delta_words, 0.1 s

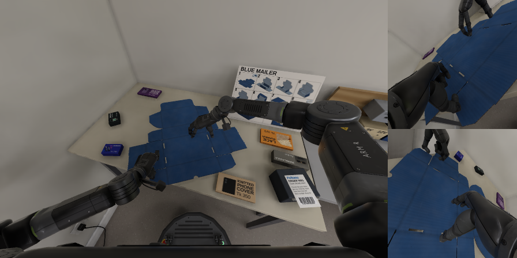R 42 560 427, 0 100 0, -100 0 3, 92, tips 15 -8 124, 21 97 127, 4 101 126, -13 102 121, -28 101 104. L -170 585 270, 4 97 23, -12 23 -96, 28, tips 16 -17 107, 16 -77 108, 6 -44 74, -10 -40 66, -21 -39 60. Base. Head 0 49. Camera 1410, 0 76 64, 100 0 0

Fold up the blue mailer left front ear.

R right 1 down 10 away 1 tipaway 0 open 1t500500500i500504499m500500500r500500500l500500500 L right 23 down 2 near 22 tipaway 4 cw 4 tipright 1t500500500i500500500m500500500r500500500l500500500 B500500500 E500500
